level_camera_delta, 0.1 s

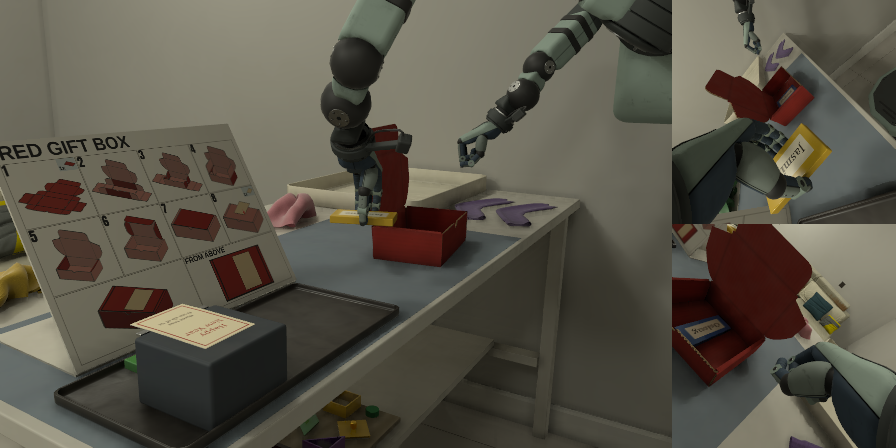R 301 200 1358, -8 98 -15, -95 -3 30, 0, tips 29 55 86, 17 35 53, 4 34 54, -8 32 49. L 52 208 946, 0 100 0, -27 -1 -96, 47, tips 13 -8 105, 17 -68 105, 3 -67 105, -10 -67 102. Base. Camera 1123, 0 23 97, 100 -1 0

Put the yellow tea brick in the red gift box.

R500500500500500500500t500500500i500500500m500500500r500500500 L536500557500508499485t500481498i499509499m500506499r500502500 B500500500
